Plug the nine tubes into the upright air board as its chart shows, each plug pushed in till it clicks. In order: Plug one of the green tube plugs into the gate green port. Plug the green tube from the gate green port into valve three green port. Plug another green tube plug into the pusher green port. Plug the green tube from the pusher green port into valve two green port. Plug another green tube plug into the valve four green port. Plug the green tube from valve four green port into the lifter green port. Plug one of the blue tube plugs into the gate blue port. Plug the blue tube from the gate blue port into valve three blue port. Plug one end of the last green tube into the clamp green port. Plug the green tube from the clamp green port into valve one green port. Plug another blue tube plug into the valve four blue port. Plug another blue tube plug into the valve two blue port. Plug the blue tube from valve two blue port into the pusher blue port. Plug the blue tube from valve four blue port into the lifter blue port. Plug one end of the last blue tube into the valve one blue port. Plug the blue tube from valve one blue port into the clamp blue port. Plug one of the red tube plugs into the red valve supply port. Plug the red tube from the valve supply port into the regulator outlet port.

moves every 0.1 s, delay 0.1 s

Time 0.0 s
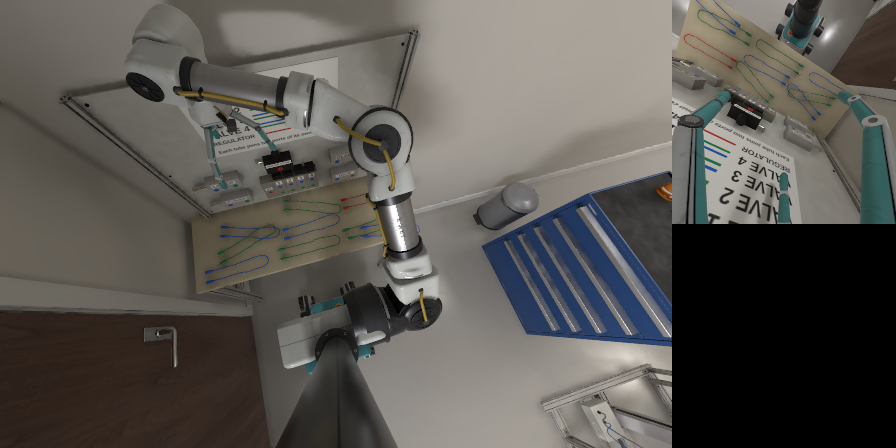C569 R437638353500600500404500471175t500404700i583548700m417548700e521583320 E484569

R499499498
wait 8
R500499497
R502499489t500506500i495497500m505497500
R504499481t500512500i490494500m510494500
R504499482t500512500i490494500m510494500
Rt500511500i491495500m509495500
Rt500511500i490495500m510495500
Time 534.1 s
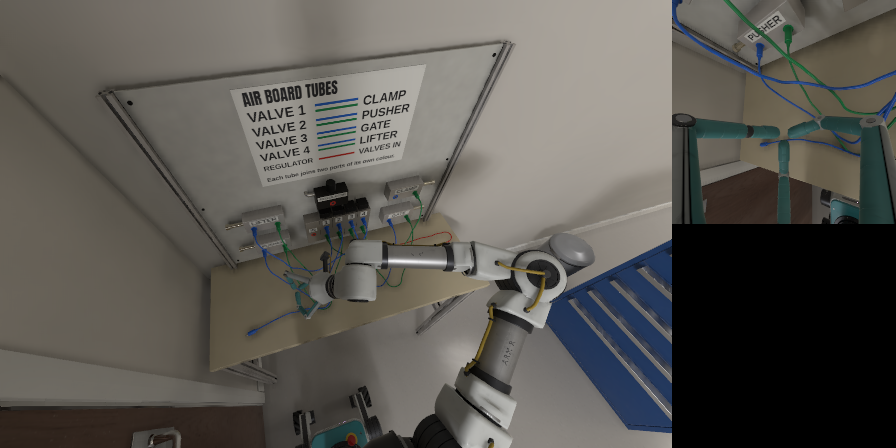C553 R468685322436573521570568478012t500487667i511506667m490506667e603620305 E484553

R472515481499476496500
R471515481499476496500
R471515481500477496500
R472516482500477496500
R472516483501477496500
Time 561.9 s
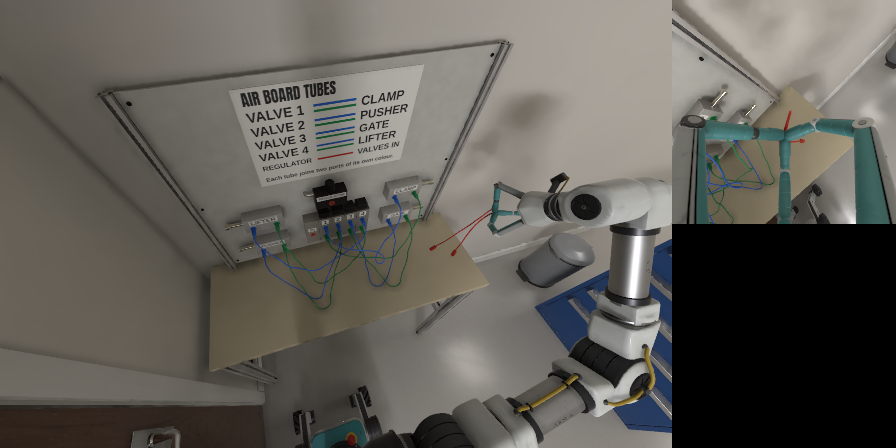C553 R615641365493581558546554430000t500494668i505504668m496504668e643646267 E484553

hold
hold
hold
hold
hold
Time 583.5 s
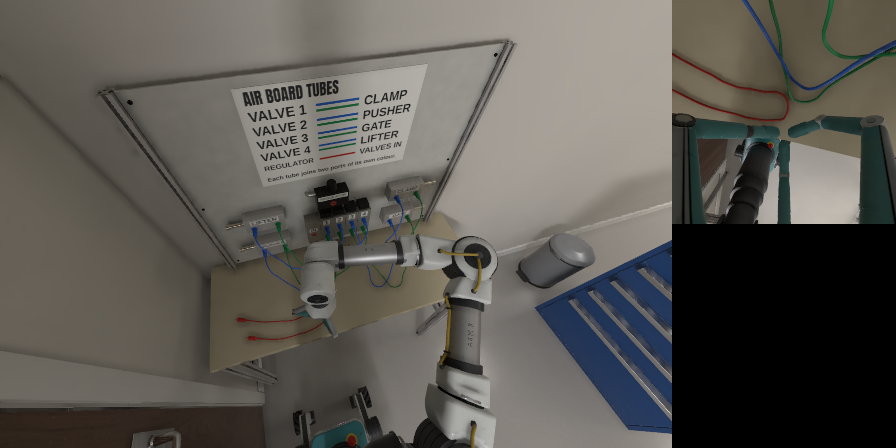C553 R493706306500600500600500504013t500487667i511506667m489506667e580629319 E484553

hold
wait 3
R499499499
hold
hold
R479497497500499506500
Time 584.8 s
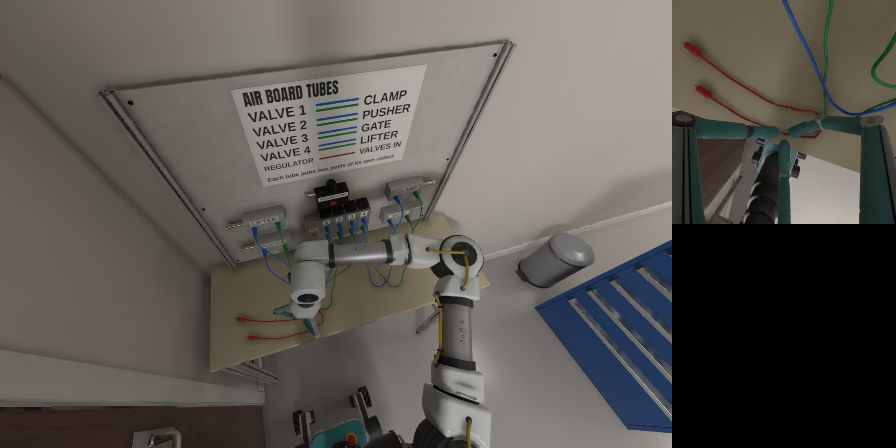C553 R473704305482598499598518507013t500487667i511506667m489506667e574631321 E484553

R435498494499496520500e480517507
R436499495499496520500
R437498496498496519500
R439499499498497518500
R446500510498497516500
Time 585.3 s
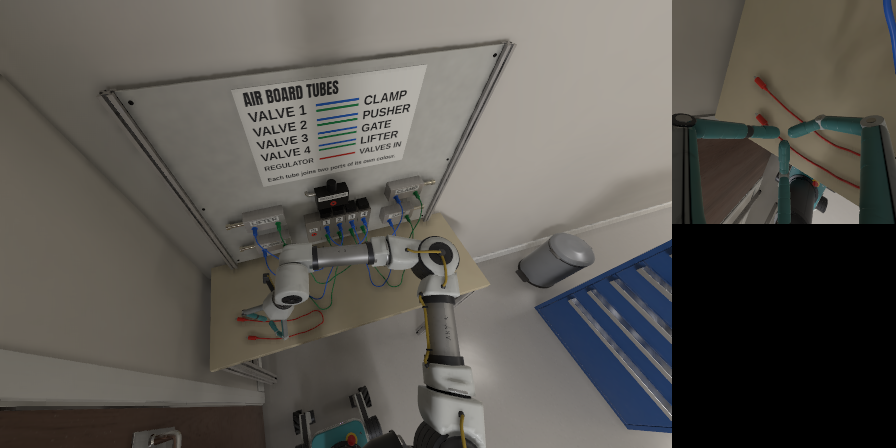C553 R446704303458590494590543512013t500487667i511506667m489506667e564638324 E484553

R455502519499498512500
R471501518500499508500
R485501510
hold
hold
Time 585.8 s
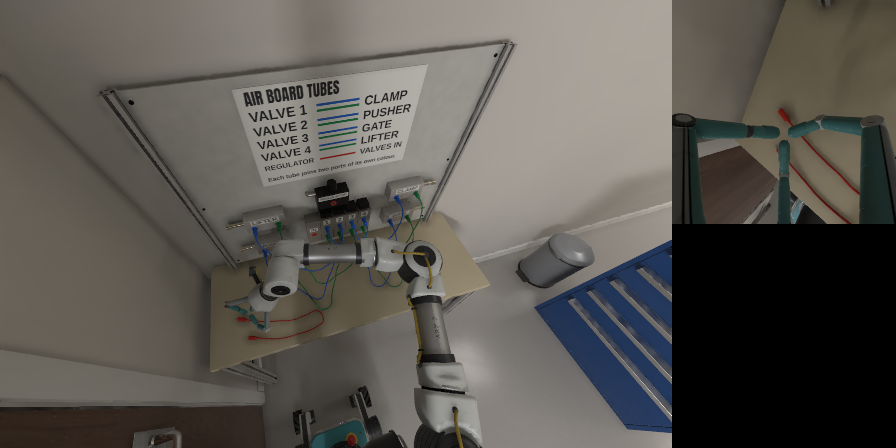C553 R431704308447584492583554513013t500487667i511506667m489506667e558646326 E484553

hold
R499499499
R495505498
R488516498500502500500
R481527497500503500500
R477532496499504500500
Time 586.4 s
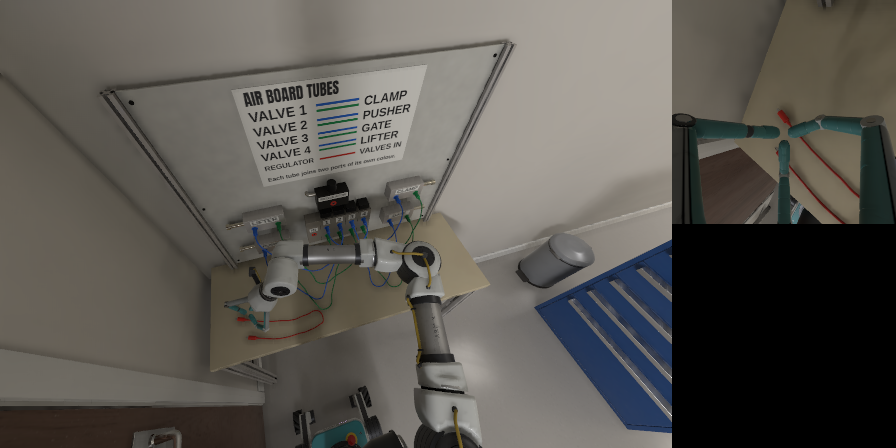C553 R430706309446584492583555513013t500487667i511506667m489506667e557647326 E484553

R480528496500504500500
R487518497
hold
hold
hold
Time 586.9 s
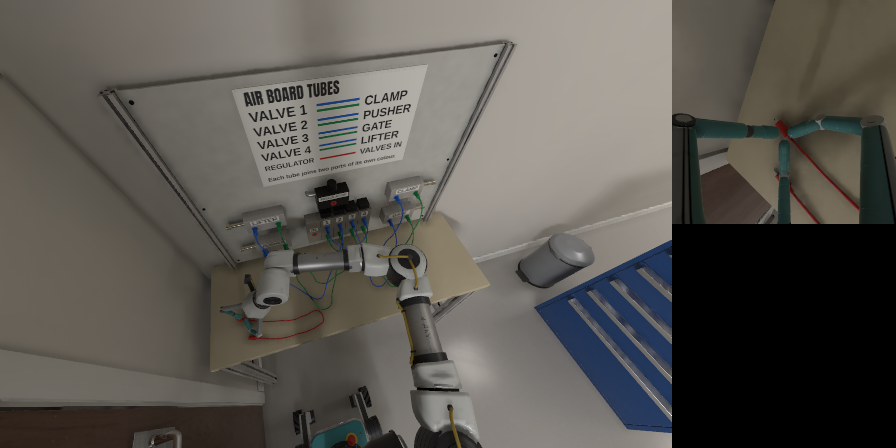C553 R423716308446584494583554509013t500487667i511506667m489506667e550651326 E484553

hold
R499500498t500495500i505503500m495503500
R498502498
R496504498m496502500
R495506499e496503500
R494508499e495503500
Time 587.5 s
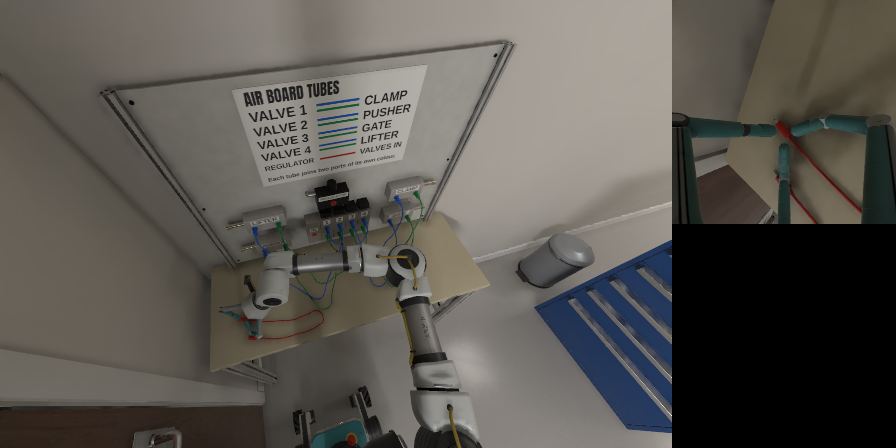C553 R423716308446584495583555509023t500482667i516509668m485509668e550651326 E484553

R494508499
R495506498
hold
Ri500500501
Rm499501501
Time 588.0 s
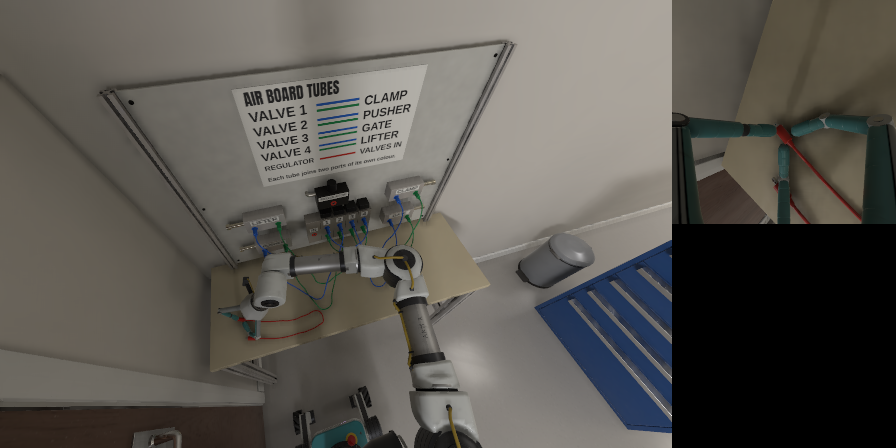C553 R421719308446584495583555509023t500482667i516509667m485508667e548652326 E484553

Ri500501501
hold
hold
Ri500502502m498502502
hold
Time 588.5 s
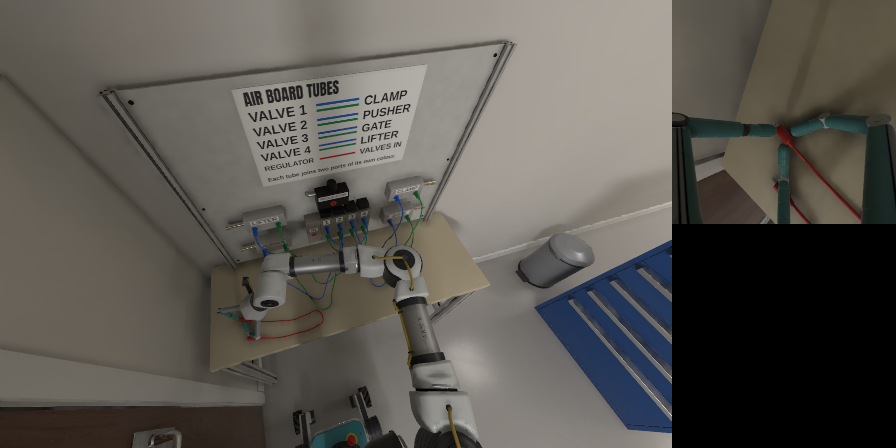C553 R421719308446584495583554509022t500482667i515508667m485508667e547652326 E484553

hold
Rt500504500i497499501m502499501
Rt500505500i496498501m504498501
R500501498t500505500i496498500
Rt500505500i496498500m504498500
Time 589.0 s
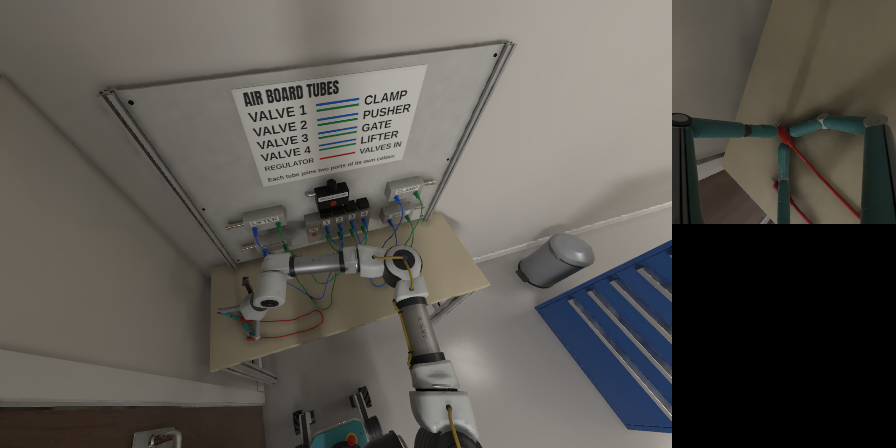C553 R421719308446584495583554509017t500486667i513507667m486507667e547652326 E484553

Rt500500501i499500500m501500500
Rt500502499i496499498m503499498
Rt500503497i495497496m505498497
Rt500504497i494497496
Rt500504499i494497497
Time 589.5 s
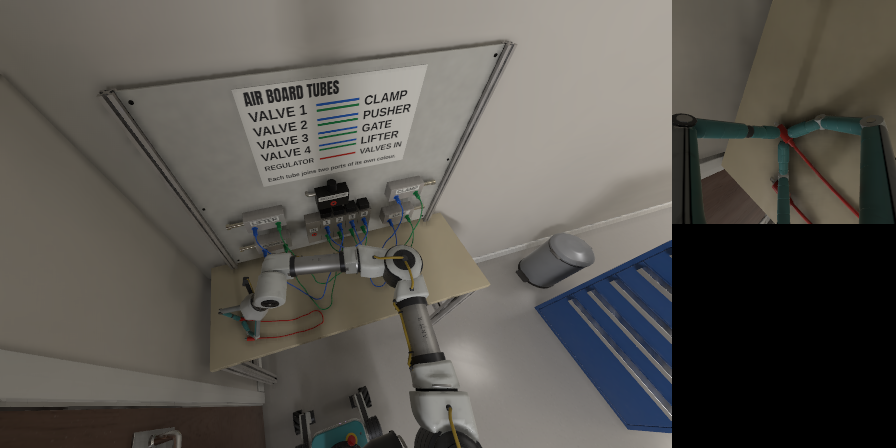C553 R421719308446584495583555509012t500488667i511506667m489506667e548652326 E484553

Ri493497497m506498498
Ri492497496m507498497
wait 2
Rt500503499i491496494m509498495
hold
Rt500504498i489495493m510497494
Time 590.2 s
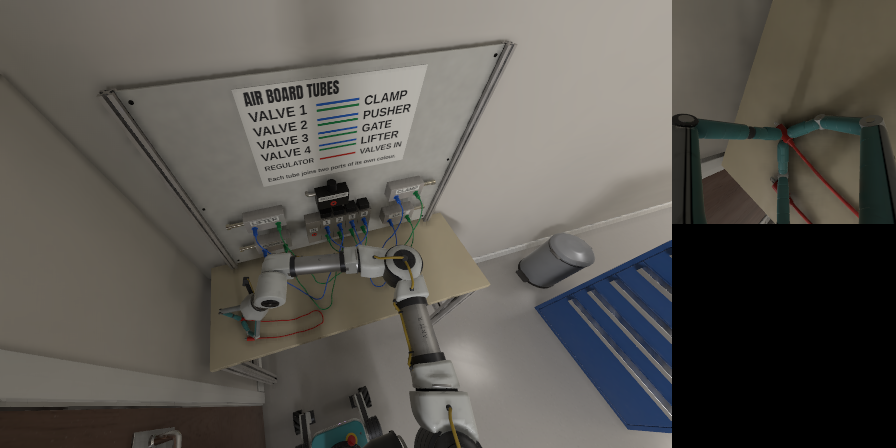C553 R421719308446584495583555509011t500490666i511506668m489505667e548652326 E484553

hold
hold
R499495498
R499489498t500502501i488495493m511498494
R500481498
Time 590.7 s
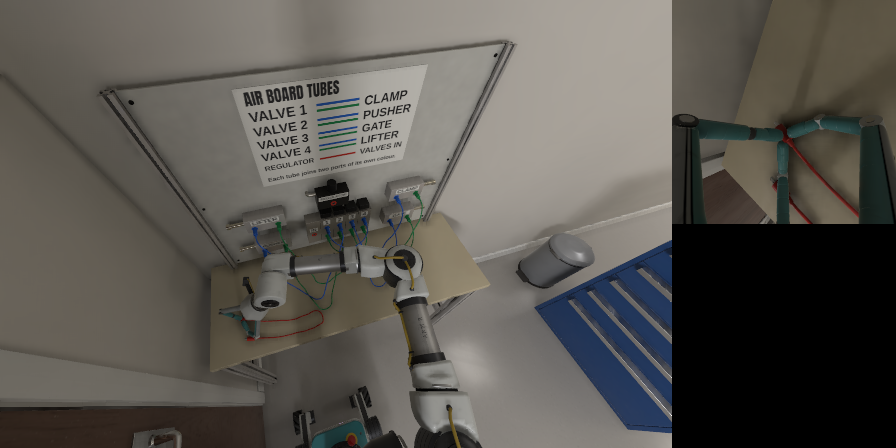C553 R421718308446584495583555509009t500492664i511505667m489504667e548652326 E484553

R501475498500502500500t500501501m512498495
R503470498500505501500
R505466497500509502500i488497493m512499494
R508463495501514503500
R511462493501518504500
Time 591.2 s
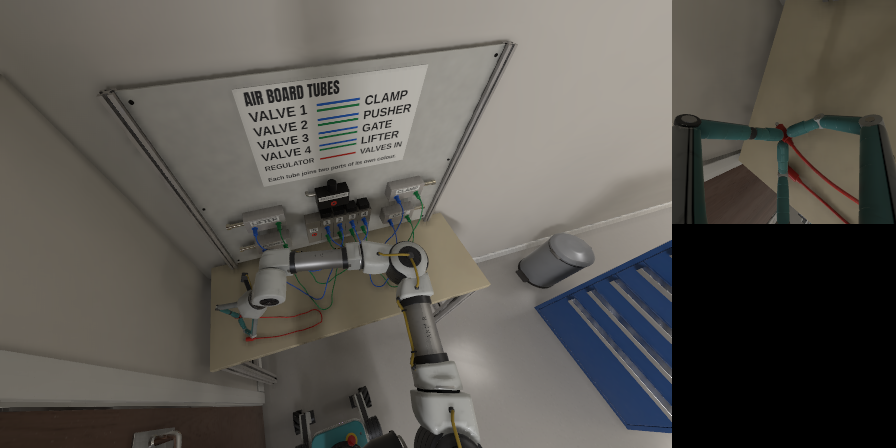C553 R422707307444583498583556503008t500492665i511505667m489505667e549646325 E484553

R513462491501521504500
R515462492501522504500i487497492e512458491
R521461494502522504500t500500501e514458489
R527459495502522504500e519458487
R536458497503521503500m512499494
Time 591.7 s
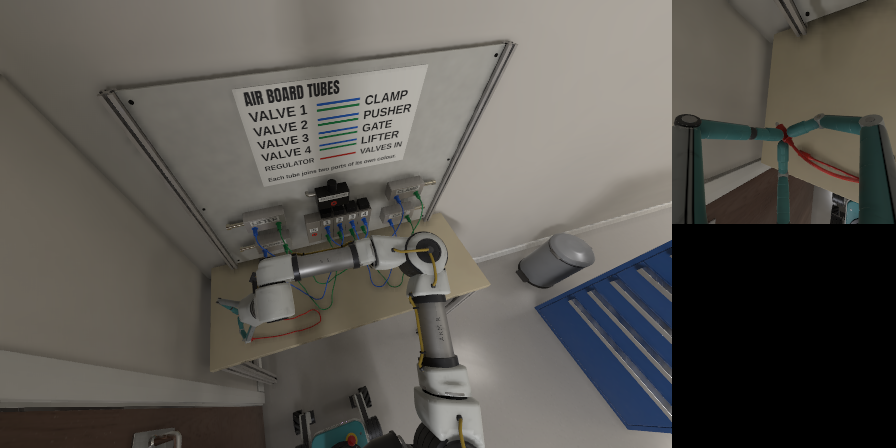C553 R429692306441579517577561481009t500492666i511505667m489505667e554630322 E484553

R542456499503521503500i487498492
R546456500503520503500
R547456502503520503500
R547460507502519502500t500499500m512499494
R546465512503519502500i486498492e536479482
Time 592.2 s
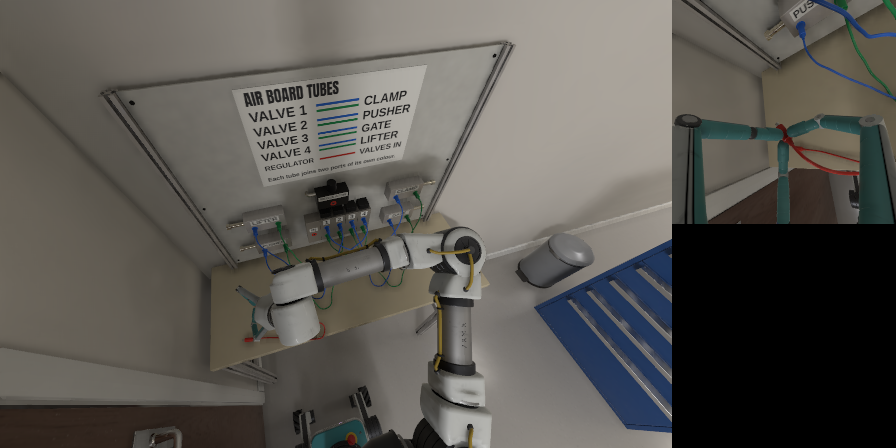C553 R446674309445575536565566462009t500492666i511505667m489505667e566615317 E484553

R546472521503519502500e539485483
R545478528503518502500e539491484
R545483533503518501500
R545486535503518501500t500500501
R543488536503518501500
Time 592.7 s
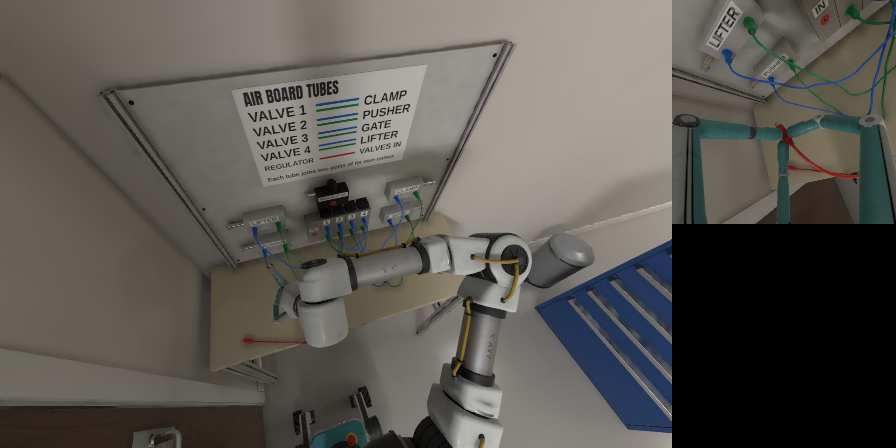C553 R466664320454572552551570450009t500491666i511505667m489505667e582609310 E484553

R540491537503517501500
R533499539503515501500
R525508540503514500500e516510499
R518516541503512500500e509511502
R513520541503511500500
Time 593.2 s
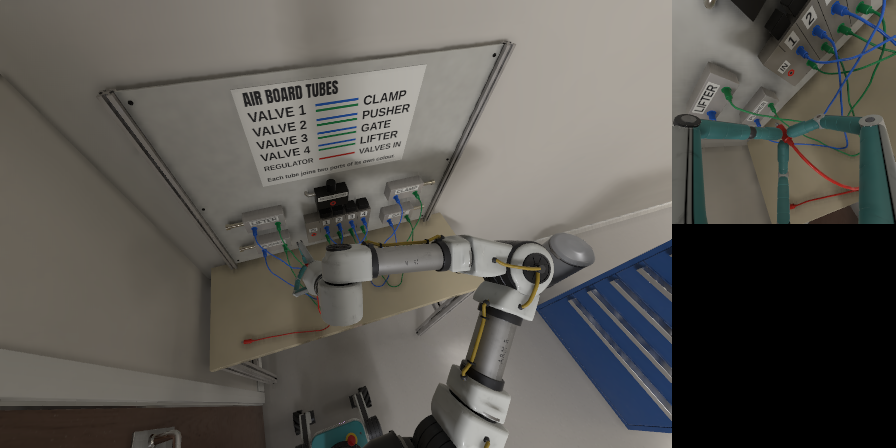C553 R481663337465569564538573442010t500491667i511505667m489505667e592611307 E484553

R511522541503510500500
R510523540503510500500
R507524536502508500500
R505523531502507500500
R501523525e497512507
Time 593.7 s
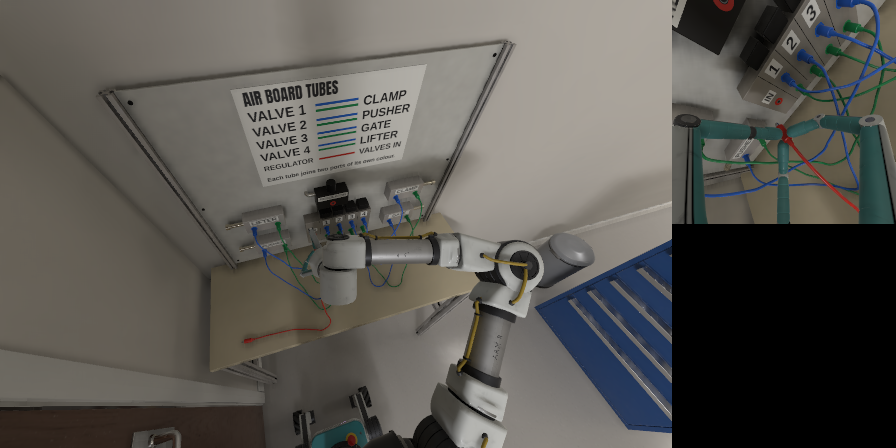C553 R486672355474567570530574440010t500491667i511505667m489505667e592617310 E484553

R498522520
R495522517
R495521515
R496515510
Ri486499492
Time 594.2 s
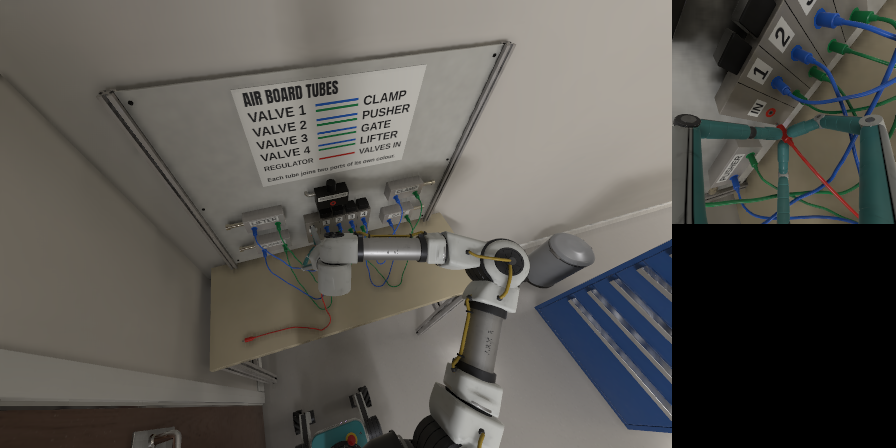C553 R485682363476566571528575440010t500491667i511505667m489505667e590621313 E484553

hold
R499499499
R499499499500500501500
hold
hold
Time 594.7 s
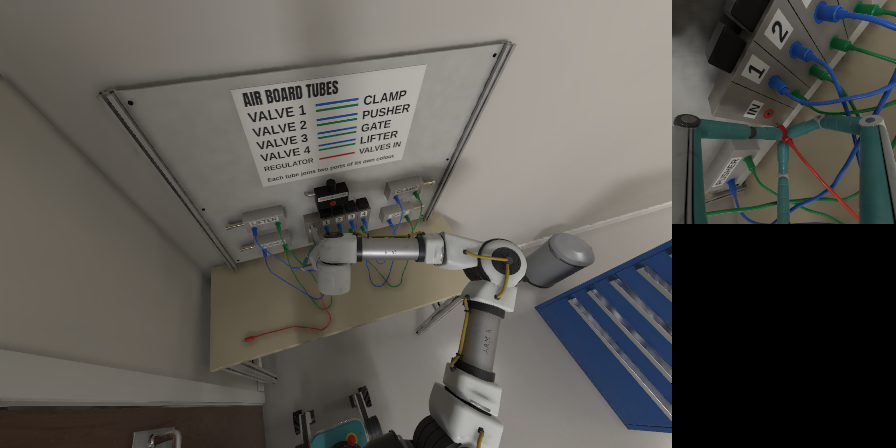C553 R485683364476566571528575440010t500491667i511505667m489505667e590622313 E484553

R498498503500499500500
R497497507499499499500
R497496510
R497496511498499499500
R497497509
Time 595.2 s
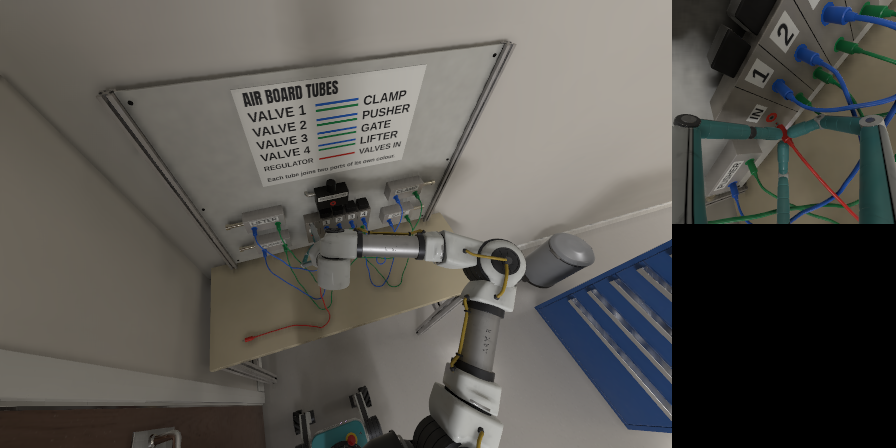C553 R484683367476567571528574440010t500491667i511505667m489505667e590623314 E484553

R497498508499499500500
R497498506t500506496i489494495m511495495
R497498505502499501500
R498498503507499503500t500506496
R499499502512499505500e507504499
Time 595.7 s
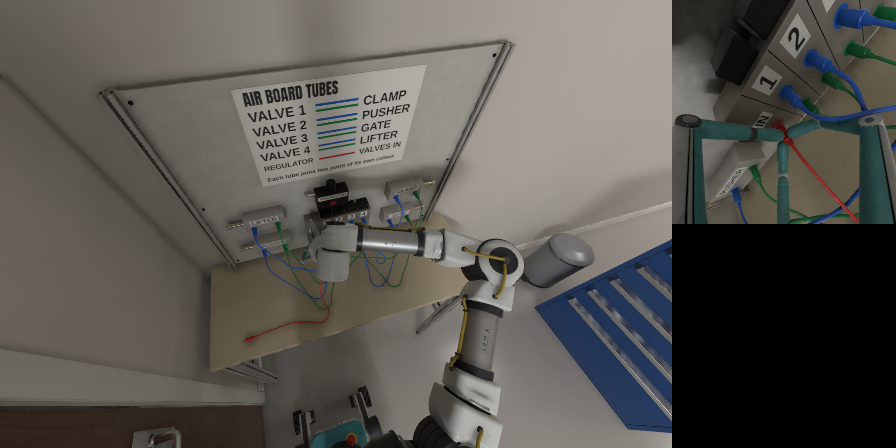C553 R483682370475567570529574440008t500494664i511505668m489505667e589624314 E484553

R499499502511500504500i488494494
hold
R498498501503500501500
hold
hold
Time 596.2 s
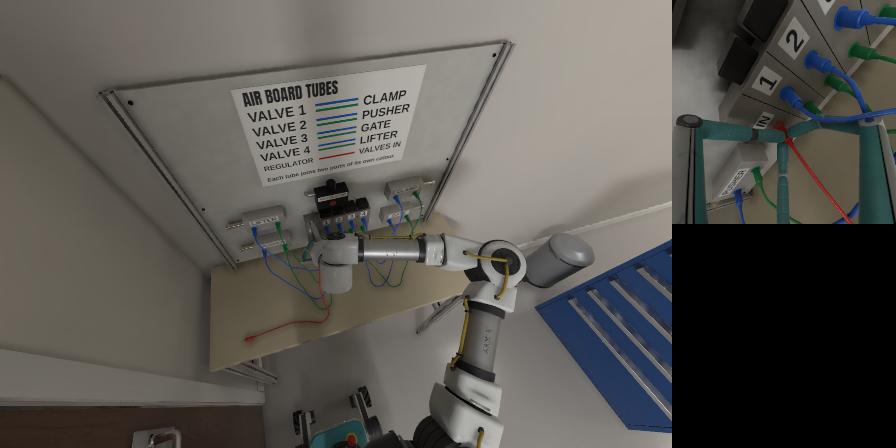C553 R483682371472558576526581448007t500495664i511505668m489504667e591624314 E484553

hold
R499499501505500502500
R499499501510499504500
R499499501514499506500
R498499502516499506500
R498499502517499507500
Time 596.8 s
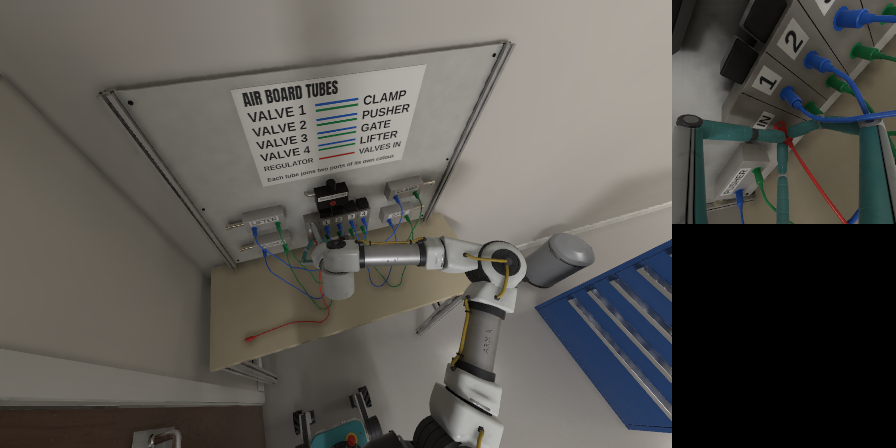C553 R483681371469550581523586455007t500495664i511505668m489504667e592626314 E484553

R498498502516499506500e503514503
R498498501512500505500
hold
R498497501
hold
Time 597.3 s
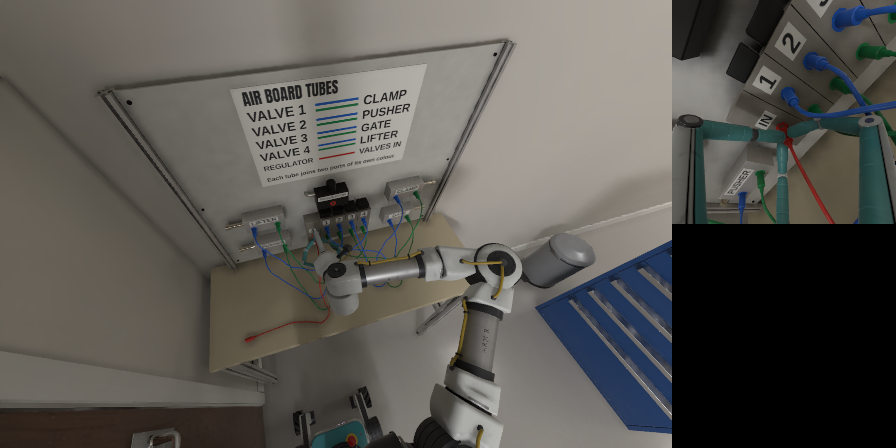C553 R482680371465532588517594472007t500495663i511505668m488504667e592630315 E484553

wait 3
Rt500501500i490495495m511496495
R499498500500501500500t500496502i495498497m505500498
R499499499500502500500t500490503i502502499m499503499
R499500497501504500500t500488504i504503500m497505501
R500502494501505500500i505503500m496505501
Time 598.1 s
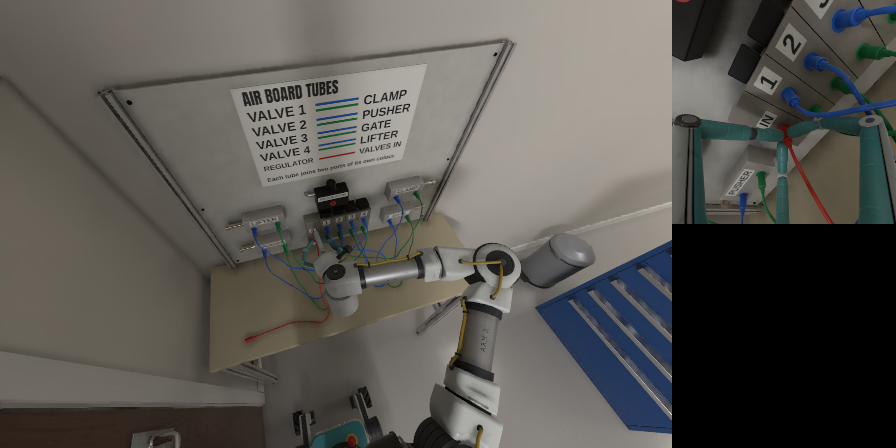C553 R483680371466531589516595473010t500491665i511506667m488504667e592630315 E484553

R501503491501505500500i504503501
R502503490500505500500i502501500m499501500
R502503490500505500500
Rm500499500
R500501495i500502501
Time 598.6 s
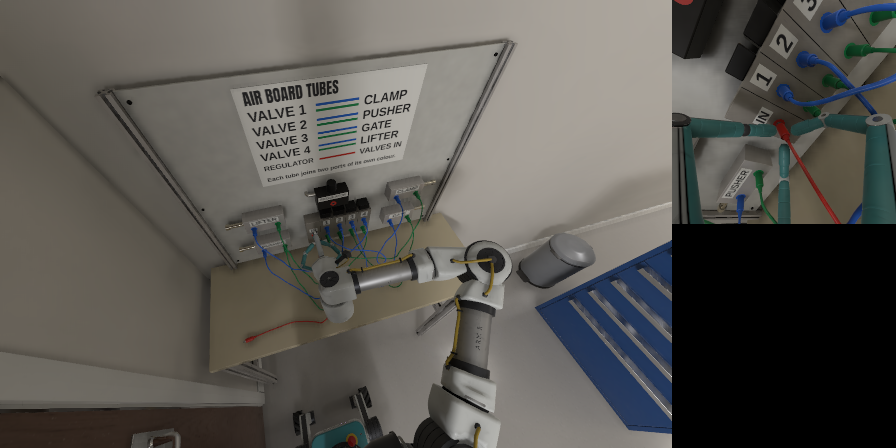C553 R484681369472531591514595472023t500483668i516508667m485509668e588630317 E484553

hold
hold
Ri499502500
hold
Rt500506500i495498500m505498500
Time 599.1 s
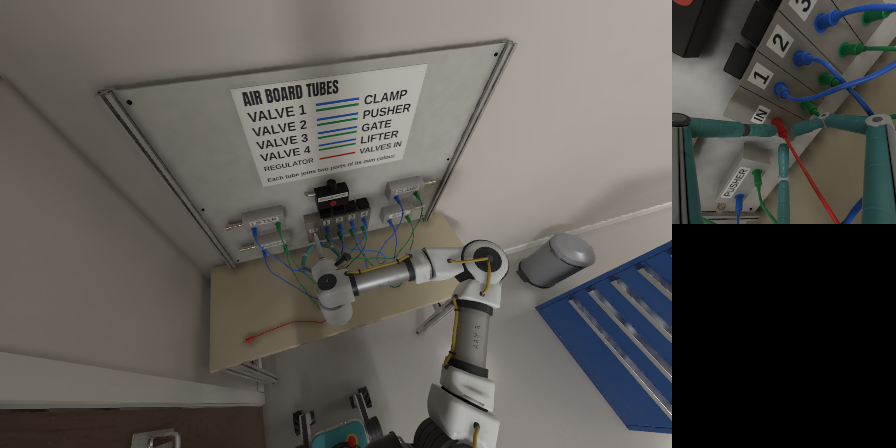C553 R484681368473531591514595472022t500483668i515509668m485508668e587630317 E484553

R500498498501501500500
Rt500506500i495497500m505498500
R500498499t500506500i495497500m504497500
R499499500500501500500t500506500i495497500m504497500
Rt500506500i495498500m504497500
